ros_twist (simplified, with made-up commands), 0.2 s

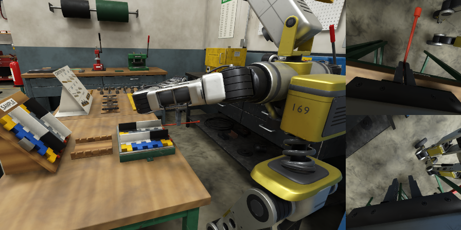R 291 -215 153, 0 0 -100, -91 41 0, 28. L 446 188 43, 0 -1 -100, -99 13 0, 5. Base. Camera -355 612 412, 85 -41 -34, -43 -90 2

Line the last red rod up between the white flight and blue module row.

right_twist: {linear: {x: 0.000, y: 0.000, z: 0.000}, angular: {x: 0.00, y: 0.00, z: 0.00}}
right_gripper: {position: 0.028}
left_twist: {linear: {x: -0.006, y: 0.012, z: 0.008}, angular: {x: 0.00, y: 0.00, z: 0.00}}
left_gripper: {position: 0.000}
cmd_vel: {linear: {x: 0.000, y: 0.000}, angular: {z: 0.00}}
